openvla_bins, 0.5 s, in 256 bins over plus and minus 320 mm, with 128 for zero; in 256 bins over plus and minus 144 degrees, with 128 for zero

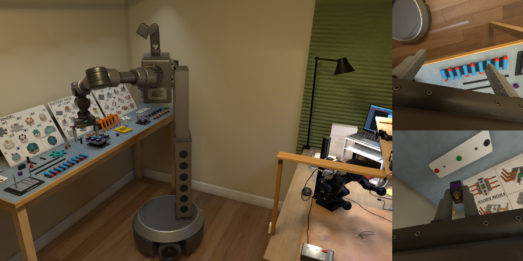R -483 -318 2904, -22 80 55, -67 29 -68, 19. L -625 40 1815, 0 93 36, -79 22 -57, 110. Base. Camera 900, 0 -93 -36

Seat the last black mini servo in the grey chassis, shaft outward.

99 146 81 129 111 122 0 128 128 128 128 128 128 255 128 128 128
